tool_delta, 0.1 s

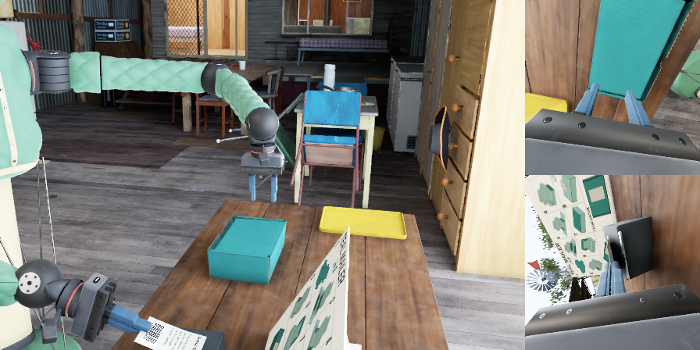R -211 538 768, 93 34 -14, -34 94 5, 0. L 8 478 1300, 3 100 -1, -98 3 19, 48. Base. Camera 646, 0 30 95, 100 -1 0

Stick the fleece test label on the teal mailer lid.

R488455489500500500499 L500501501500500500500 B500500500
